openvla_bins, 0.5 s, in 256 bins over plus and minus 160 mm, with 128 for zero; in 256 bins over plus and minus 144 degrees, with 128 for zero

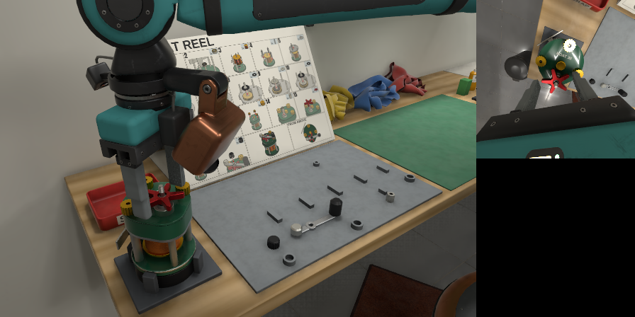R -97 41 456, 2 87 50, 42 -46 78, 64. Camera 409, -2 -87 -49

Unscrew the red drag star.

128 127 127 129 174 154 148
